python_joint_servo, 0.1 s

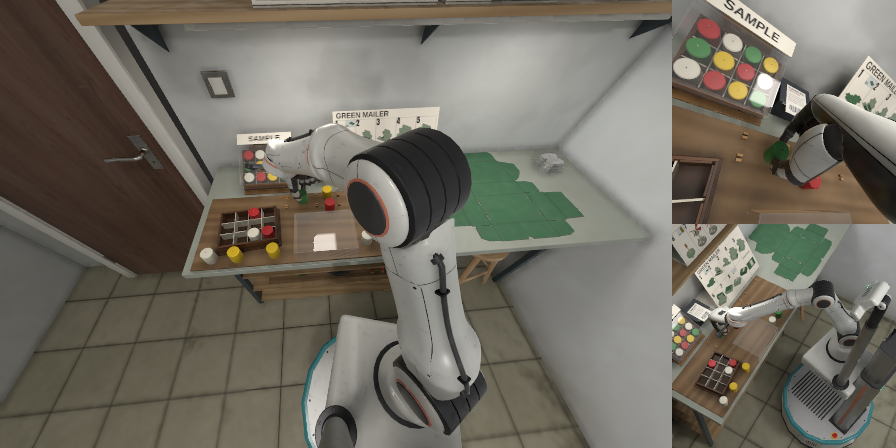R joints -45 25 98 -56 44 67, 588 408 81, 0 0 -100, 100 -2 0, 19, tips 21 37 176, 22 93 178, 9 62 92, -14 58 81, -31 59 74. Torso joints 480. Camera 14 171 697, 58 10 -81, 18 -98 0
arm.servo_j([-0.779, 0.437, 1.713, -0.983, 0.764, 1.161])
arm.gripper.move(0.019)
arm.move_thumb(0.021, 0.037, 0.176)
arm.move_index(0.022, 0.093, 0.178)
arm.move_middle(0.009, 0.062, 0.092)
arm.move_ring(-0.014, 0.058, 0.081)
arm.move_little(-0.031, 0.059, 0.074)
torso.move(0.480)

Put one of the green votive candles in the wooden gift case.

arm.servo_j([-0.815, 0.407, 1.653, -0.947, 0.868, 1.067])
arm.gripper.move(0.004)
arm.move_thumb(0.022, 0.050, 0.174)
arm.move_index(0.023, 0.080, 0.175)
arm.move_middle(0.009, 0.064, 0.090)
arm.move_ring(-0.014, 0.060, 0.079)
arm.move_little(-0.030, 0.059, 0.073)
